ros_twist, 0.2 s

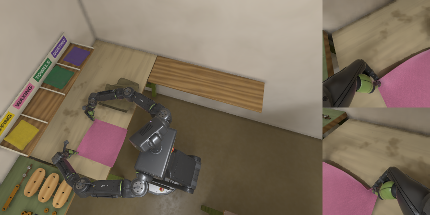R 630 -132 28, -40 46 -79, 91 11 -40, 0, tips 13 43 124, 17 52 126, 6 45 63, -10 43 56, -22 42 51. L 626 150 29, -41 -26 -88, -91 9 40, 0, tips 14 -40 125, 17 -50 125, 6 -45 62, -10 -43 56, -22 -42 51. Base. Camera -71 194 1429, 13 -39 -91, -95 -31 0

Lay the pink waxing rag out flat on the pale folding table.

right_twist: {linear: {x: 0.011, y: 0.001, z: -0.011}, angular: {x: 0.00, y: 0.04, z: 0.00}}
right_gripper: {position: 0.000}
right_thumb: {thumb_x: 0.000, thumb_y: 0.000, thumb_z: 0.000}
right_index: {index_x: 0.000, index_y: 0.000, index_z: 0.000}
right_middle: {middle_x: 0.000, middle_y: 0.000, middle_z: 0.000}
right_ring: {ring_x: 0.000, ring_y: 0.000, ring_z: 0.000}
right_little: {little_x: 0.000, little_y: 0.000, little_z: 0.000}
left_twist: {linear: {x: 0.017, y: 0.002, z: -0.014}, angular: {x: 0.00, y: 0.00, z: 0.00}}
left_gripper: {position: 0.000}
left_thumb: {thumb_x: 0.000, thumb_y: 0.000, thumb_z: 0.000}
left_index: {index_x: 0.000, index_y: 0.000, index_z: 0.000}
left_middle: {middle_x: 0.000, middle_y: 0.000, middle_z: 0.000}
left_ring: {ring_x: 0.000, ring_y: 0.000, ring_z: 0.000}
left_little: {little_x: 0.000, little_y: 0.000, little_z: 0.000}
cmd_vel: {linear: {x: 0.000, y: 0.000}, angular: {z: 0.00}}
